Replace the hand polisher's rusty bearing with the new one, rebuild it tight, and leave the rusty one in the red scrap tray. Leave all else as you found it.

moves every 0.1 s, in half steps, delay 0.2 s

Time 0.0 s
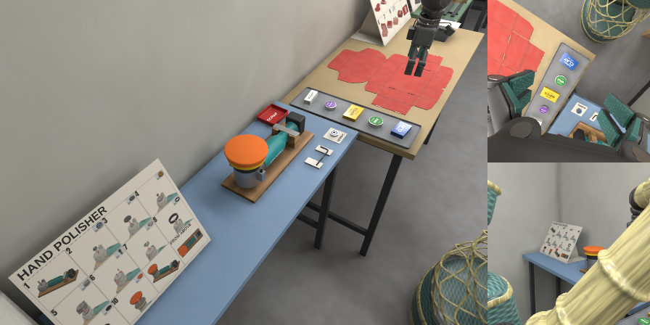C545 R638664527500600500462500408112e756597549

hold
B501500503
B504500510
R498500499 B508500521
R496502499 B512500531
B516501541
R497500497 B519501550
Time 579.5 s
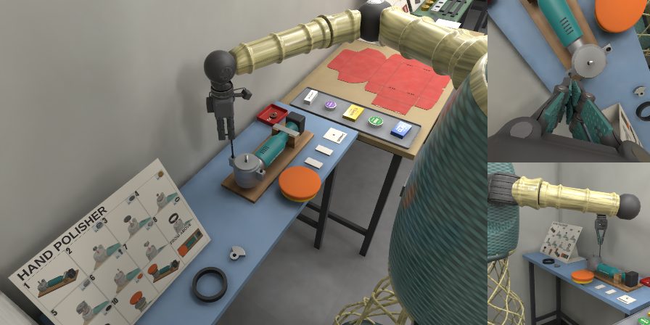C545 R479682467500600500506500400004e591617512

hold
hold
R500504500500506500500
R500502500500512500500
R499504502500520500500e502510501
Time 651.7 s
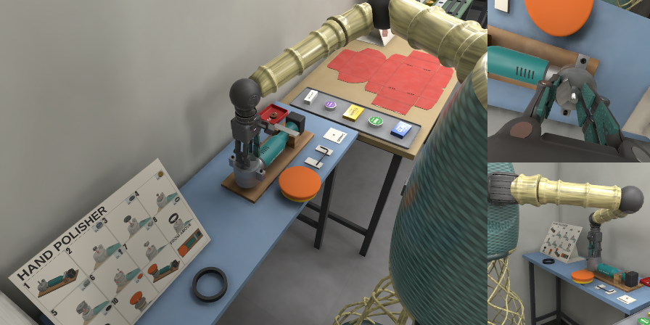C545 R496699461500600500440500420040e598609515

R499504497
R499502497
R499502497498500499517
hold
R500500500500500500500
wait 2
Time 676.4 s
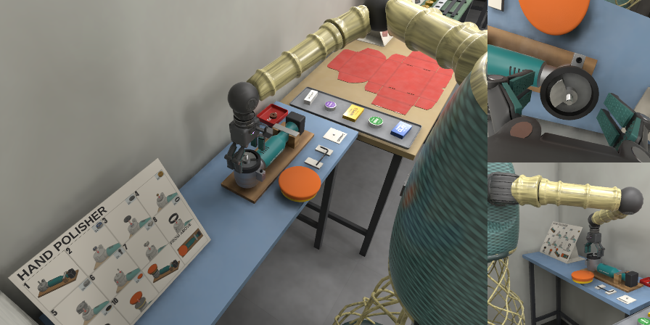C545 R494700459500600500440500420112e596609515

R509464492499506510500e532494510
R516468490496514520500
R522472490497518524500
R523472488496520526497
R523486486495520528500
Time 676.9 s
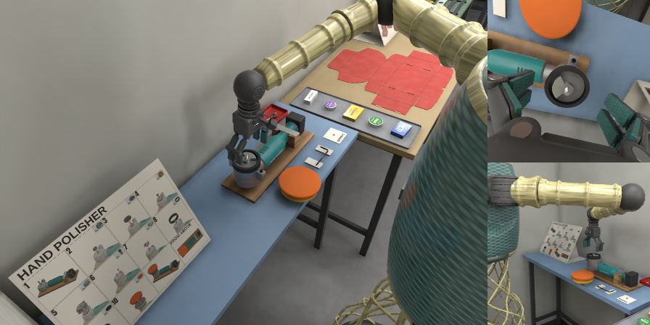C545 R496691458493600499437494423112e603607517

R523494488495520528494
R523500488495518528500
R522504490495518528496
R524506491495520528500
R524508491496520526495
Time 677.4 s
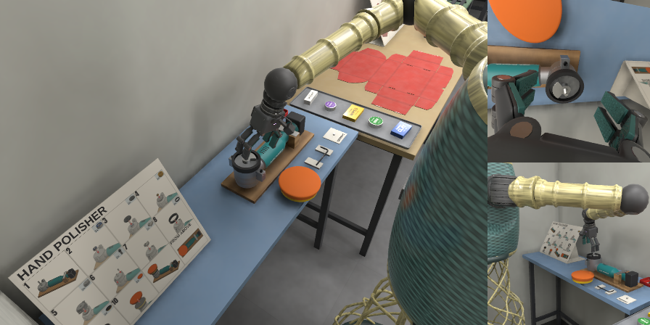C545 R502687455468595499427475436105e620609519

R524506491496518526500e564536495
R524508491495518528496
R523510493495520528500
R524510491495520528496
R524506491497518529500
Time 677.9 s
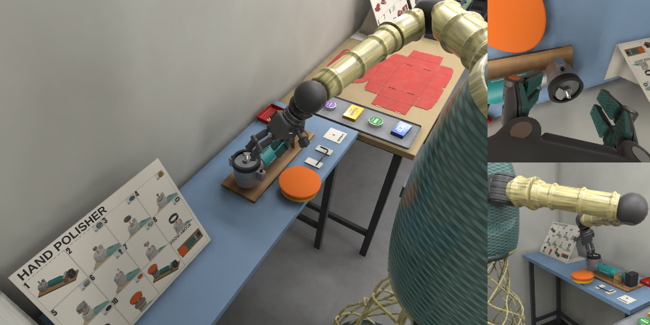C545 R509688453445584504426454451091e637617518

R524506491497518529496
R526508491495520528500
R526508489495520528496
R526508489497520529500
R524508491497520529496
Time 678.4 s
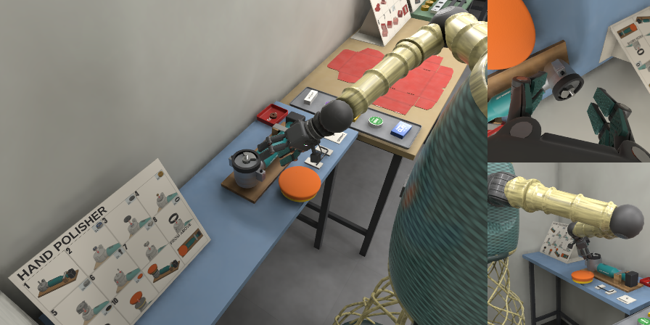C545 R515691451427568512433434466083e651626515

R524508491496520526500
R523508493496520526496
R523508493497520529500e528550477
R526510489497520529497
R541516483497520529500
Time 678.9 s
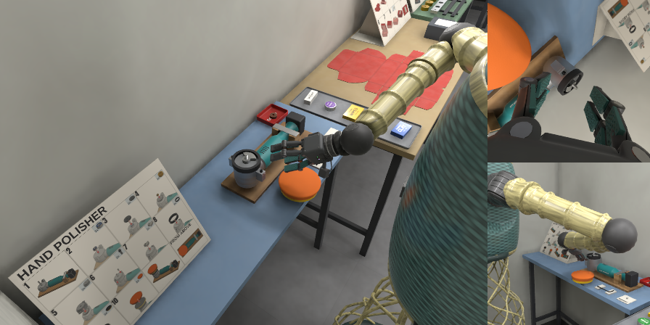C545 R522692448416549525447418480070e659637510

R555522479497520529497
R563528478498520527500
R563530478496520526500e531550468
R563532478495520528497
R563532478497520529494
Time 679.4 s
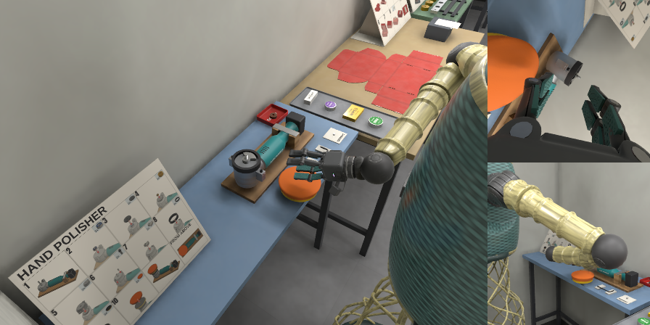C545 R534697444412527539467406491063e667649503

R562532475498520527500
R560532475496520526500
R555536479497518524500e511554464
R545542485498516518500
R531548487
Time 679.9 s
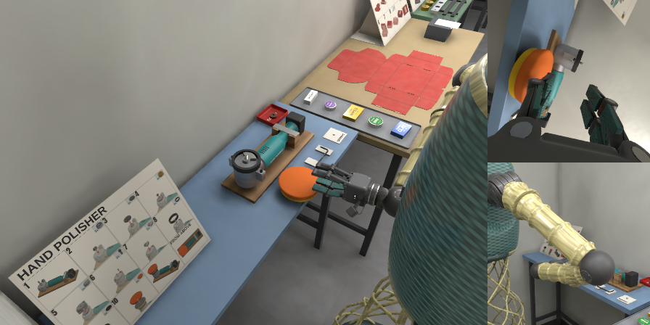C545 R551704438416507553491400499058e673662495

R519550491501504503503
R513550493
R508548494
R503538499500500500495e499514489
R495528503e500510492
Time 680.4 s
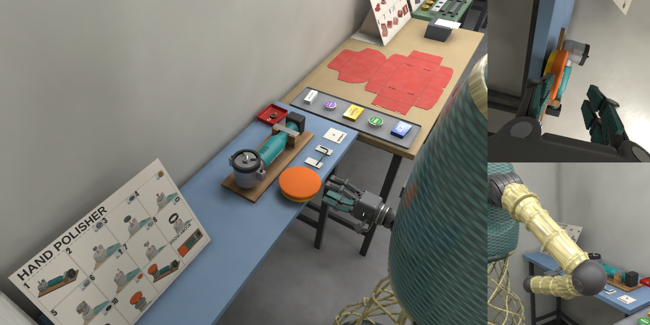C545 R560717435419500559500400500061e673671489

R492518504
R494512505
hold
R500502500
hold
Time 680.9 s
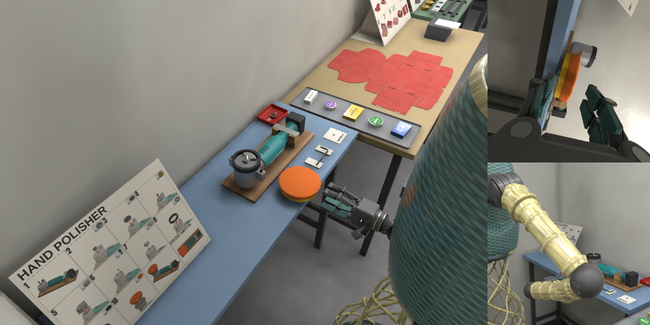C545 R559724435419500559500400500056e672673487

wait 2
R495502503
R490502505
R485502508
R482504511
R481504513
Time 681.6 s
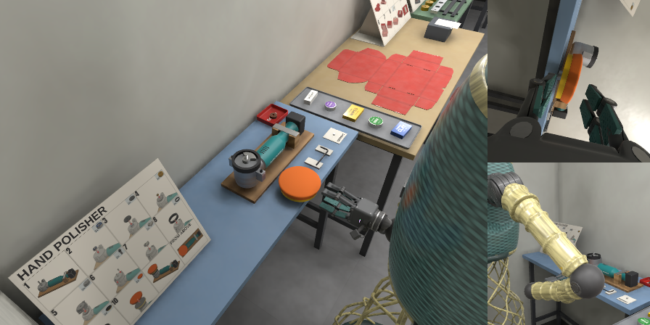C545 R558724436419500559500400500056e672673488

R481502513
R481500513
R481500513
R484500510
R489500507
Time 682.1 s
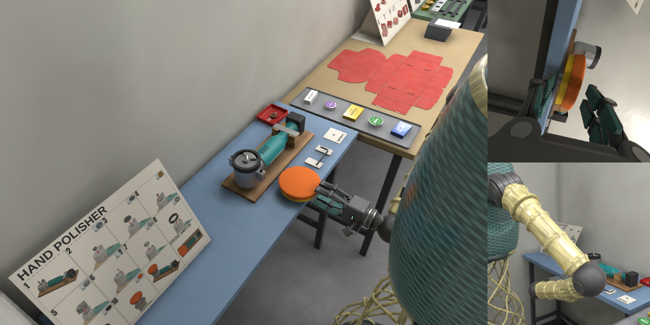C545 R553725440419500559500400500056e669673489

R495500503
hold
hold
R497500501
R496500501e505502497
R495498503
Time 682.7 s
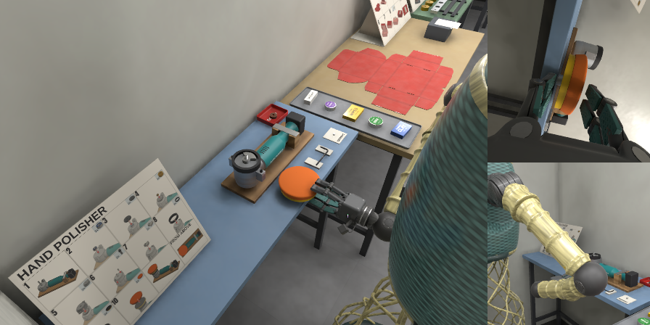C545 R551725441419500559500400500056e668673490

R496498501
hold
R498500499
R500500500500500500460
R500500500500500500460
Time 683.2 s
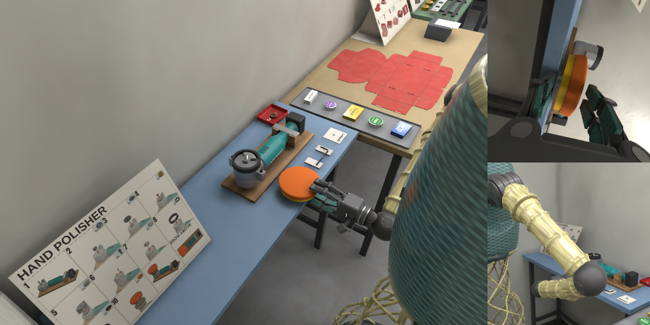C545 R550725442419500559500400500056e668673489

R501500498500500500460
R498500499500500500465
hold
hold
hold
hold
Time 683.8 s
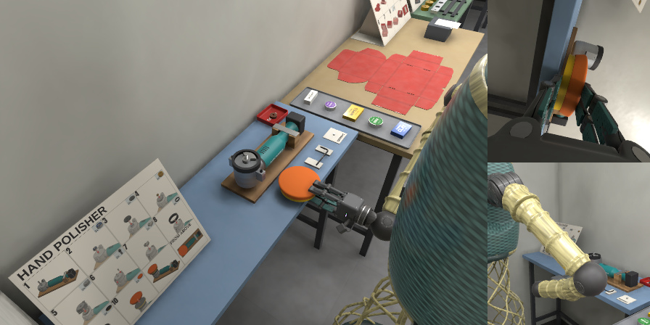C545 R550725442419500559500400500034e668673489

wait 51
R501500498
hold
hold
hold
hold
hold
hold
hold
hold
hold
hold
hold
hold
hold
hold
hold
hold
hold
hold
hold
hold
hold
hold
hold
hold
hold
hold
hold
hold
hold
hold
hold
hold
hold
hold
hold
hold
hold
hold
R500494500
R500486500
R500476500500500500500
R501470498
R499466497
R496464499
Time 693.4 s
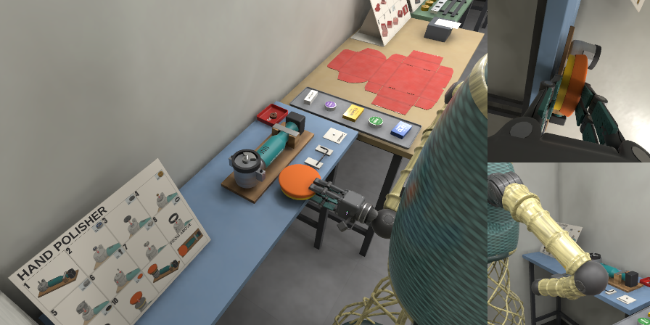C545 R550722442419501559499400500034e668672490

R491454501e506488506
R489442503e508484509
R487432502e503482511
R482430503e496482513
R472436502e488488511
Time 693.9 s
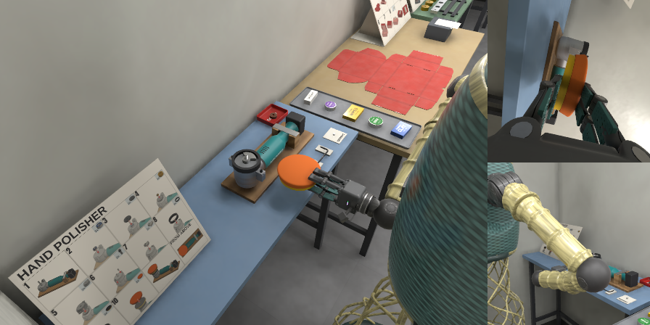C545 R548709442419501559499400501034e669668492

R463444503e480494510
R455452505e470502509
R448456507e463508510
R443458507e460508508
R443456507e458506508
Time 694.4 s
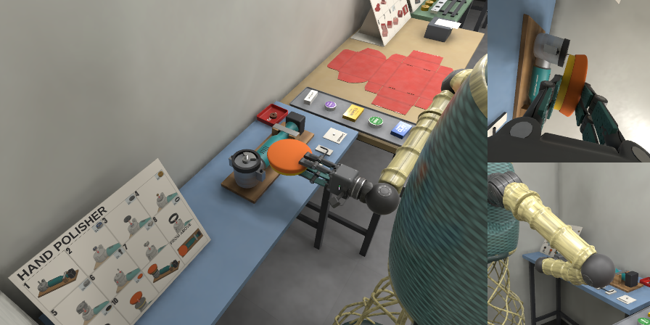C545 R539694443419501559500400500034e665666495

R446466506e458506506
R447478509e461508505
R447488509e461510503
R448494511e462510501
R446494510
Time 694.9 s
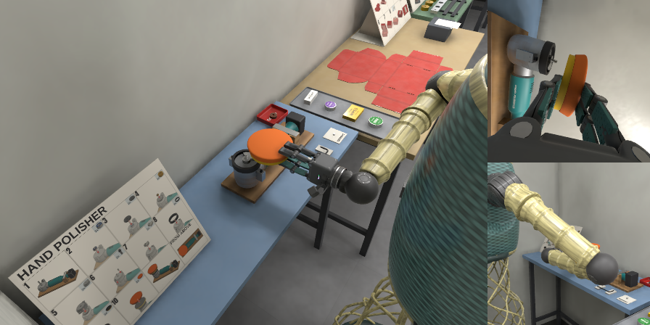C545 R524686446419500559500400500034e654668497

R446494510
R446496510
R451496510
R469504507
R487510502e495508494
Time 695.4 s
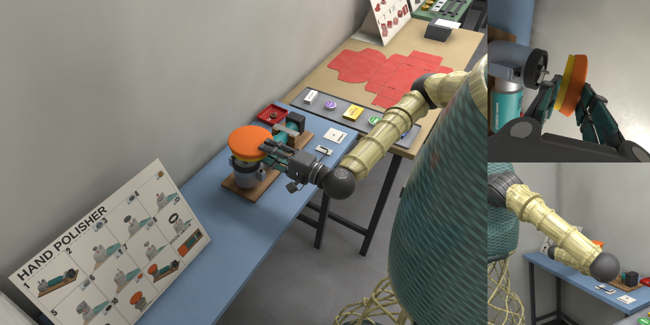C545 R509685449419500559500400500034e643670498

R498512499
R502508501
R500504500
hold
hold
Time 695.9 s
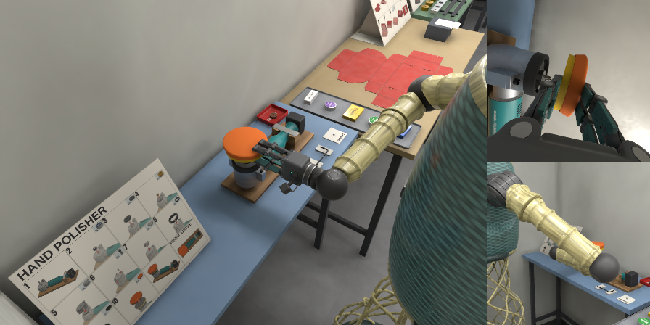C545 R506687450419500559500400500034e640671497

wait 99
R501500498
R503502497
R503506497
R501508498
R498508499
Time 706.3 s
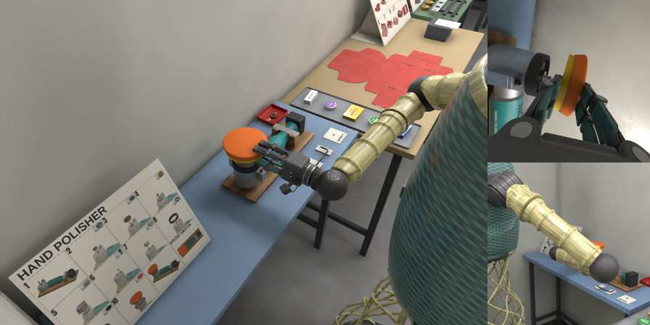C545 R507687450419501559500400500034e640672497

R500508500
hold
R501502498
hold
hold
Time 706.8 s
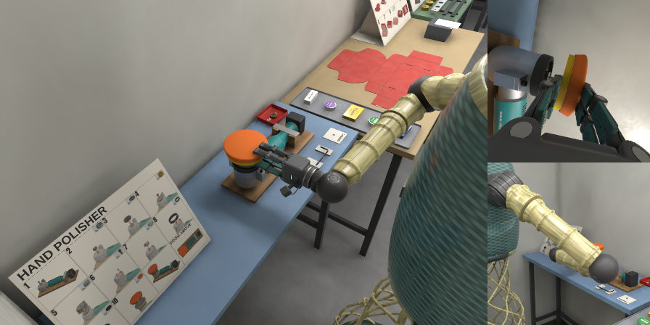C545 R507690450419500559500400500034e641672497

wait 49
R500500500
hold
R501502498
hold
R501502498
R500504500
R500504500
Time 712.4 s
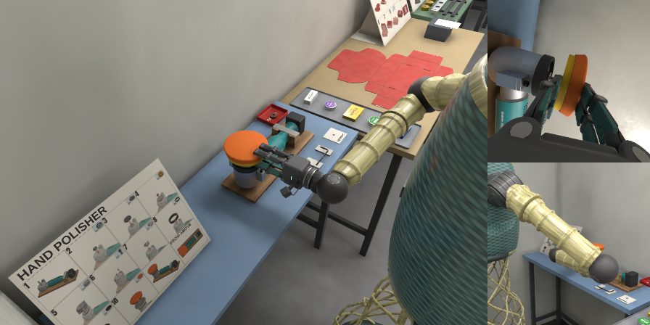C545 R507690450419500559500400500034e640672496

R501504498
R501502498
R501502498
R501502498
R501502498
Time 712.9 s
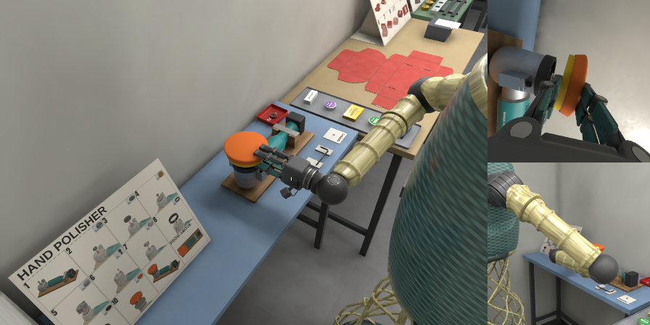C545 R507691450419500559500400500034e641673496

R501502498
hold
hold
hold
hold
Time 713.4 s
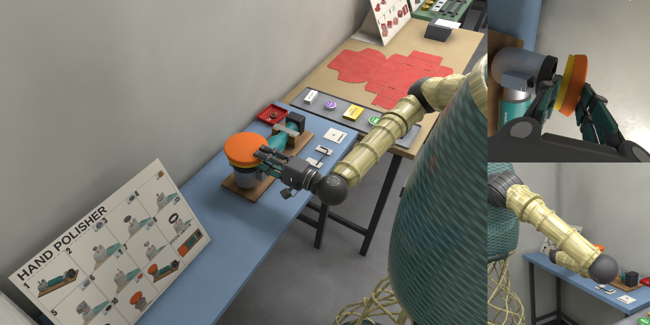C545 R507692450419500559500400500034e641673496

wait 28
R501500496
R499502496
R499504496
hold
R501504498
hold
hold
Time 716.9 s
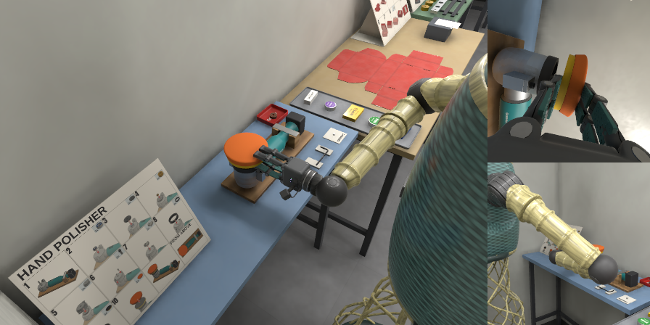C545 R507693450420500560500400500034e640673496

hold
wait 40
R498500493500506500500
R497500491500512500500
R493502487500518500500e467542471
R492502487500522500500e461548465
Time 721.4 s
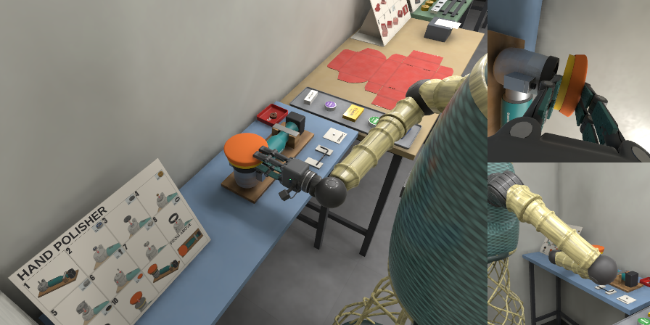C545 R506693449422500562500400500034e639674495

R490502486500526500500e452550460
R490502486500526500500e449546461
R489502488500526500500e449542461
R489502488500524500500e452542458
R489502488500524500500e462550446
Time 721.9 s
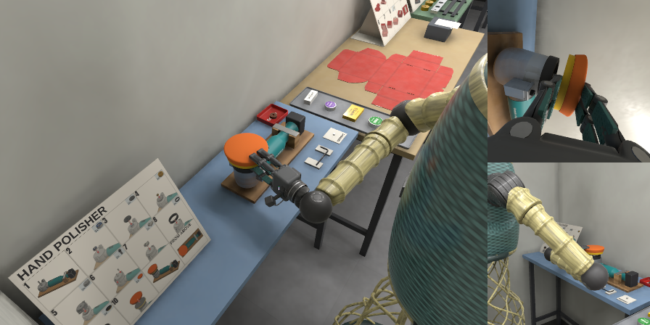C545 R504693447439500579500400500034e627687486

R489502488500526500500e469558432
R487502488500526500500e474560423
R489502488500526500500e476558421
R491502489500520500500e479546435
R494502492498514499500e486532452
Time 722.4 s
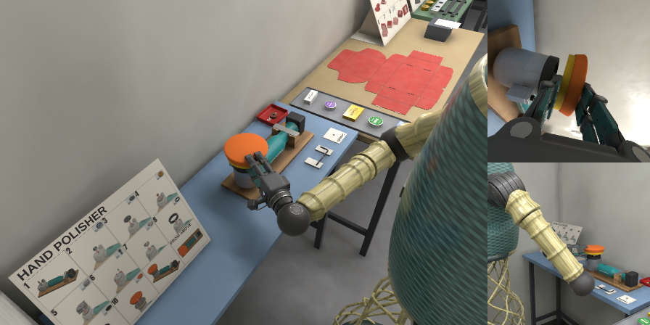C545 R500693445461500592500400500034e617700470

R498502493498508499500e492518472
Re497506489
hold
hold
hold
hold
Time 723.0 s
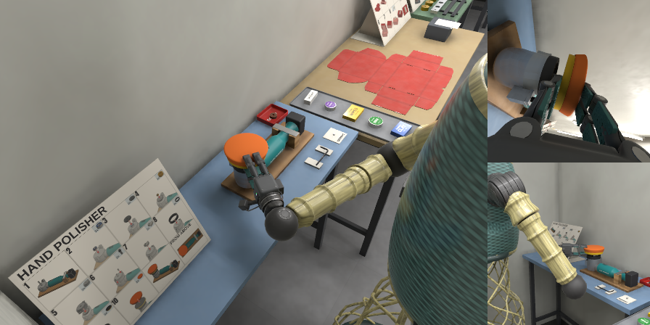C545 R499693444469500595500400500034e613707460

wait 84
R502500494e504510487
R502500494500500500515e508514480
R502500494500500500508e510516476
Re510516476
R501500498
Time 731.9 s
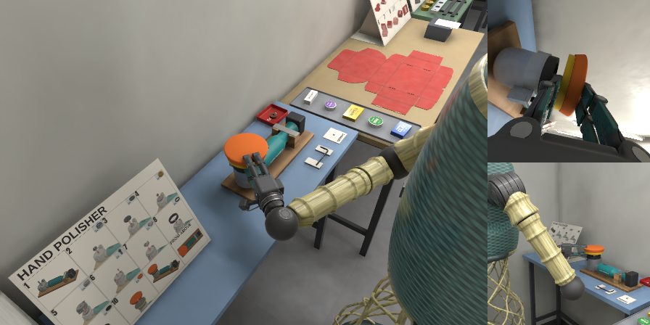C545 R499693444469500595500400500041e614709458

R501500498500500500508
R501500496e504506487
R500500492e510514476
R501500490e509516471
R500500492e508514475
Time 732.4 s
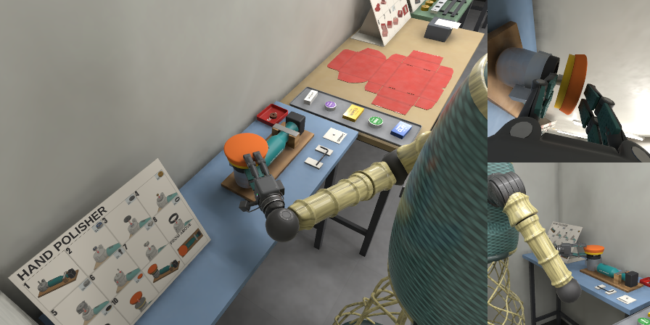C545 R499693443469500595500400500050e616711454

R501500496e507508485
hold
hold
hold
R502500492e504508487
R505500485e510516469
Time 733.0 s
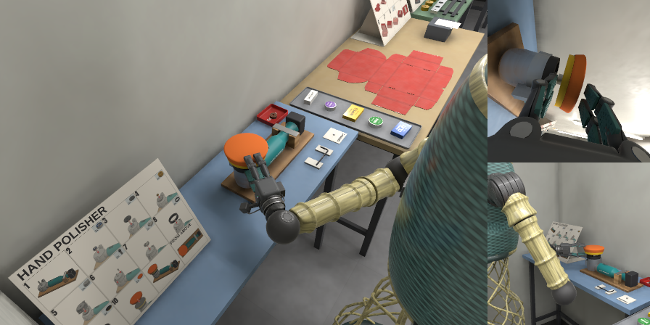C545 R500693442469500595500400500050e618714449

R508500473e515524452
R510498468e518528441
R510496469501500498500e521526440
R508490473499496496500e514516461
R509478478500488487500e513502498
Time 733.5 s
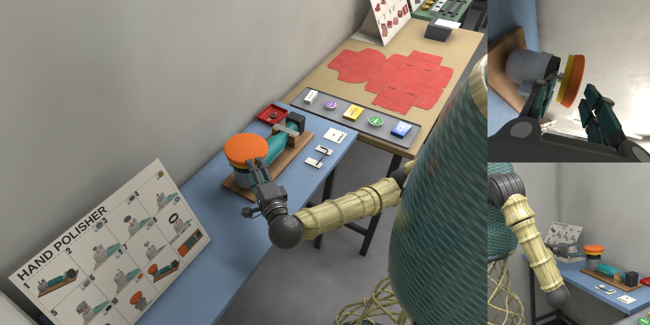C545 R501693437470500595500400500050e621719440

R506466481498478479500e514492523
R503458484498474472500e513486533
R502456488498474472500e508484536
R500460494498474472500e506482540
R499466502498474472503e507480544
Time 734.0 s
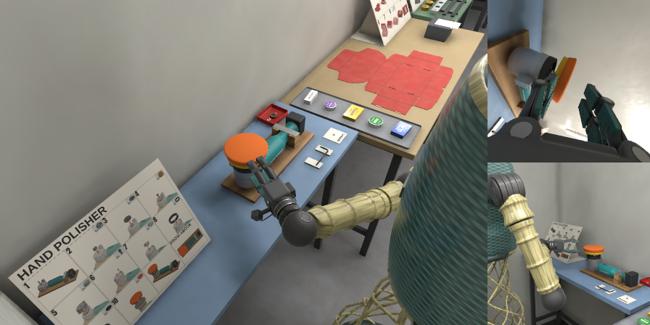C545 R503687431459506591488401501050e625719439

R500474508498474472500e510478549
R500480513498474472504e513474552
R501484517498474472500e514470555
R500488519498474472500e514468557
R502488521498474472500e511466560
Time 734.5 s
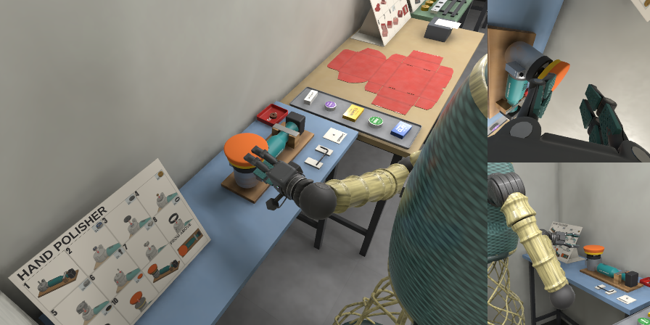C545 R503678432441522577460408496055e627714451

R502488520498474472505e511462560
R502488520496474472500e507458559
R500486519496474472500e505456558
R500486521498474472500e502454559
R500486519496474472504e497436577
